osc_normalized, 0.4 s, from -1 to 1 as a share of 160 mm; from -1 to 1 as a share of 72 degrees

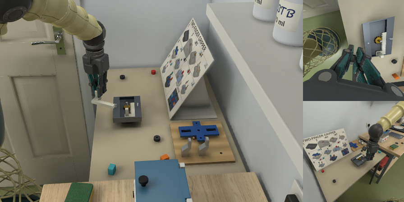R 566 1 91, 0 -1 -100, 83 -56 0, 11. Camera 578 -1078 774, 14 81 -57, 98 -18 0

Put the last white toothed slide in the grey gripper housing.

[0.269, 0.178, -0.047, 0.003, 0.000, -0.374, 1.00]
